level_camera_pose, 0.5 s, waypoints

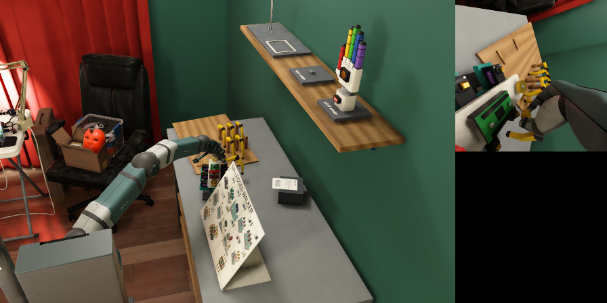R -8 1137 1528, 57 82 4, -7 0 100, 5, tips 17 32 124, 17 61 126, 6 45 62. Base. Camera 1258, 0 58 81, 100 0 0
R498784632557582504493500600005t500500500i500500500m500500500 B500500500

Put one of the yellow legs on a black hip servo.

R498786632556583505494498600000t504531487i504471486
